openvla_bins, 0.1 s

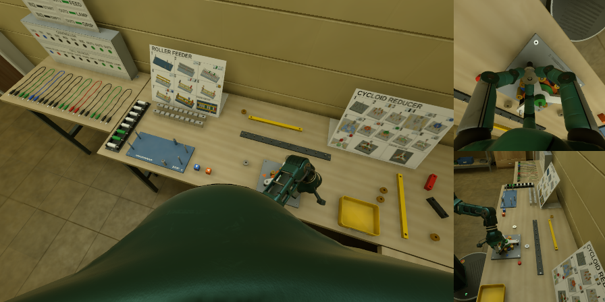R 303 166 854, 0 47 88, -99 -11 5, 21, tips 0 -18 152, 17 10 153, -17 10 152. Base. Camera 902, 0 -48 -88

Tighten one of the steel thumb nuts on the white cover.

128 128 128 128 147 163 11 128 128 128 128 128 128 128 128 128 128 128 128
